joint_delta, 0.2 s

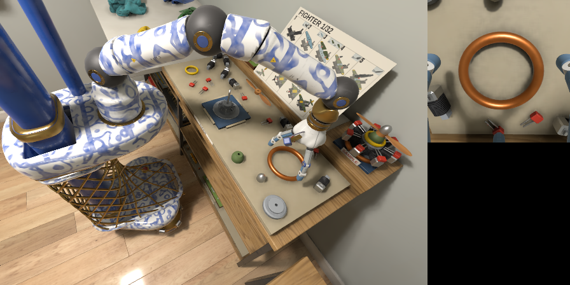R joints 44 54 1 54 -2 71 -103, 507 -422 924, 0 -1 -100, 50 87 -1, 142, tips 0 -82 146, 70 41 146, -71 42 146. Torso joints 518. Base. Camera 52 -597 1451, 35 49 -80, 88 -47 10

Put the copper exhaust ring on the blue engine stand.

R498506501530499464503500t500499501i500500500m500500500 B500500500
